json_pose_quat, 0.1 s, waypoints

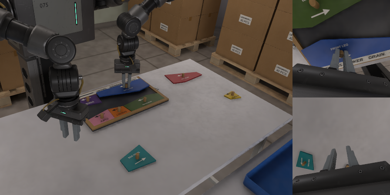R 596 -242 99, 0 0 -100, -88 -47 0, 28. L 399 156 38, 0 0 -100, -61 -79 0, 12. Base. Camera 1181 -538 691, -56 60 -57, 69 72 8
{"right": {"position": [0.596, -0.242, 0.099], "rotation": [0.002, -0.857, 0.515, -0.001], "gripper": 0.028}, "left": {"position": [0.399, 0.156, 0.038], "rotation": [0.002, -0.947, 0.321, 0.001], "gripper": 0.012}, "base": [0.000, 0.000, 0.000]}

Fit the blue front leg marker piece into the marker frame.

{"right": {"position": [0.595, -0.241, 0.099], "rotation": [-0.001, -0.859, 0.512, 0.001]}, "left": {"position": [0.400, 0.156, 0.039], "rotation": [0.002, -0.949, 0.315, 0.000], "gripper": 0.000}, "base": [0.001, 0.000, 0.001]}
